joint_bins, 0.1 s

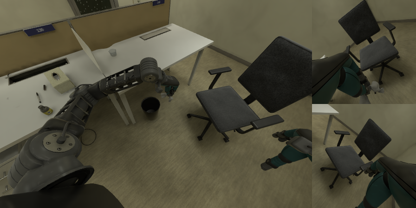R joints 71 33 -43 119 52 -115 58, 495 -129 1001, 0 0 -100, 100 0 0, 96, tips 15 -12 123, 21 106 124, 4 106 125, -13 107 122. L joints 34 59 -23 122 58 -79 25, 520 276 867, 5 -1 -100, -96 28 -5, 0, tips 14 -37 126, 21 -50 126, 4 -48 126, -12 -47 122. Torso joints 169. Base. Head 48 56. Camera 208 53 1321, 37 42 -83, 74 -67 0

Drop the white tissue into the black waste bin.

128 128 128 128 128 128 128 255 128 128 128 128 128 128 128 128 128 128 128 128 120 129 128 129 116 133 140 0 128 128 128 128 128 128 128 128 128 128 128 128 128 128 128 128 128 128
